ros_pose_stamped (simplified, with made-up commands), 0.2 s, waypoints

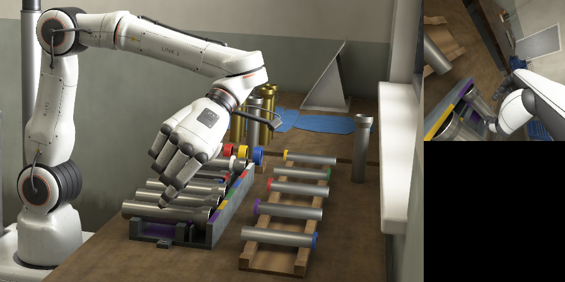R 403 -190 80, -47 -3 -88, -1 -100 4, 27, tips 21 32 176, 21 101 178, 9 61 106, -14 57 94, -31 55 84. Camera 750 -1450 495, -20 95 -23, 97 22 5
pose: {position: {x: 0.4033, y: -0.1905, z: 0.0796}, orientation: {x: 0.970, y: -0.009, z: -0.244, w: 0.016}}
gripper: {position: 0.0275}
thumb: {thumb_x: 0.0208, thumb_y: 0.0323, thumb_z: 0.1763}
index: {index_x: 0.0215, index_y: 0.1007, index_z: 0.1783}
middle: {middle_x: 0.0092, middle_y: 0.0614, middle_z: 0.1056}
ring: {ring_x: -0.0140, ring_y: 0.0574, ring_z: 0.0937}
little: {little_x: -0.0306, little_y: 0.0553, little_z: 0.0843}

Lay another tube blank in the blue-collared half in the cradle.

pose: {position: {x: 0.4037, y: -0.1903, z: 0.1027}, orientation: {x: 0.970, y: -0.009, z: -0.244, w: 0.016}}
gripper: {position: 0.0277}
thumb: {thumb_x: 0.0209, thumb_y: 0.0322, thumb_z: 0.1764}
index: {index_x: 0.0214, index_y: 0.1003, index_z: 0.1782}
middle: {middle_x: 0.0091, middle_y: 0.0619, middle_z: 0.1054}
ring: {ring_x: -0.0140, ring_y: 0.0575, ring_z: 0.0937}
little: {little_x: -0.0304, little_y: 0.0553, little_z: 0.0844}
